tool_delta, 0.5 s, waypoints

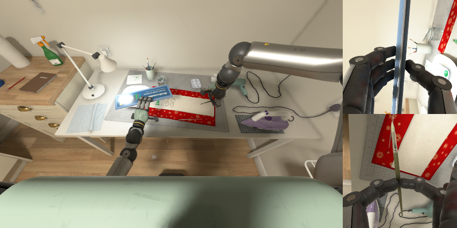R 236 515 441, 1 98 20, -32 -19 93, 0, tips 0 -12 129, 23 90 139, 0 7 131, -23 82 142. L -140 513 441, 17 -6 98, 1 100 6, 9, tips 0 16 144, 23 -12 146, 0 -11 146, -23 -10 146. Base. Head 0 56. Camera 1482, 0 83 56, 100 0 0

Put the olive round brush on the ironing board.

R498494485499501496501t500503498i500502499m500494497r500500500 L500499500501500501491t500481492i500516492m500513494r500509496 B500499500
